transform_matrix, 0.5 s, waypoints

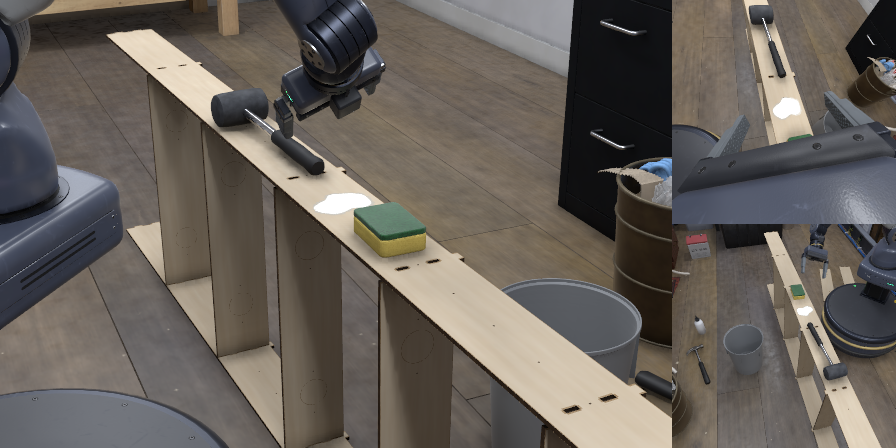R 406 -249 669, 70 35 -62, 65 -67 36, 110. Camera -762 -752 1078, 84 36 -41, 38 -92 -1
matrix: 0.286 0.654 0.700 0.406 0.655 -0.667 0.355 -0.249 0.699 0.357 -0.619 0.669; gripper: 0.110

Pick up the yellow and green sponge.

matrix: 0.141 0.855 0.499 0.402 0.960 -0.241 0.141 -0.282 0.241 0.460 -0.855 0.643
